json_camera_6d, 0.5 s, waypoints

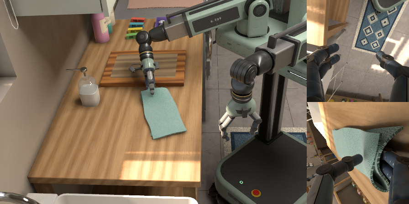R -4 -39 1658, 15 96 -22, -1 23 97, 15, tips 0 0 136, 12 33 147, -12 33 147. L 280 101 1282, 9 77 63, 99 -15 4, 70, tips 0 44 146, 12 -43 147, -12 -43 146. Camera 1051, -9 -78 -62
{"right": {"position": [-0.004, -0.039, 1.658], "rotation": [-0.988, 0.146, -0.045, -0.011, 0.228, 0.974], "gripper": 0.015, "thumb": [0.000, 0.000, 0.136], "index": [0.012, 0.033, 0.147], "middle": [-0.012, 0.033, 0.147]}, "left": {"position": [0.280, 0.101, 1.282], "rotation": [-0.123, -0.616, 0.778, 0.988, -0.146, 0.042], "gripper": 0.070, "thumb": [0.000, 0.044, 0.146], "index": [0.012, -0.043, 0.147], "middle": [-0.012, -0.043, 0.146]}}

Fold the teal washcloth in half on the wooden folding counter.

{"right": {"position": [-0.004, -0.039, 1.658], "rotation": [-0.988, 0.146, -0.045, -0.011, 0.228, 0.974], "gripper": 0.022, "thumb": [0.000, -0.018, 0.145], "index": [0.012, 0.022, 0.145], "middle": [-0.012, 0.022, 0.146]}, "left": {"position": [0.280, 0.101, 1.282], "rotation": [-0.123, -0.616, 0.778, 0.988, -0.145, 0.042], "gripper": 0.070, "thumb": [0.000, 0.044, 0.146], "index": [0.012, -0.043, 0.147], "middle": [-0.012, -0.043, 0.147]}}
